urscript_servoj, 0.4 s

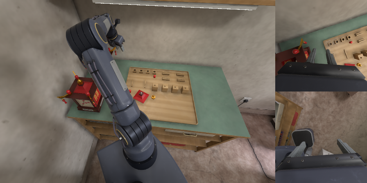R joints 28 1 1 83 -18 87 -27, 342 -463 348, 0 0 -100, 0 -100 0, 110. L joints 105 21 41 71 -6 55 -42, 230 742 237, 35 21 -91, 52 -86 0, 34. Torso joints 480. Base. Head 62 55. Camera 5 64 723, 27 51 -82, 88 -47 0
servoj([0.4839, 0.0161, 0.0126, 1.4470, -0.3122, 1.5173, -0.4797]) # right
rq_move(0) # right
servoj([1.8369, 0.3740, 0.7206, 1.2376, -0.0991, 0.9640, -0.7292]) # left
rq_move(176) # left
set_torso([0.480])
set_base([0.000, 0.000, 0.0000])
set_head([1.0813, 0.9592])

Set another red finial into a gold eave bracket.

servoj([0.4845, 0.0167, 0.0121, 1.4479, -0.3112, 1.5163, -0.4803]) # right
servoj([1.6970, 0.2831, 0.6752, 1.5086, -0.1906, 0.7294, -0.4327]) # left
rq_move(174) # left
set_base([0.000, 0.000, -0.0003])
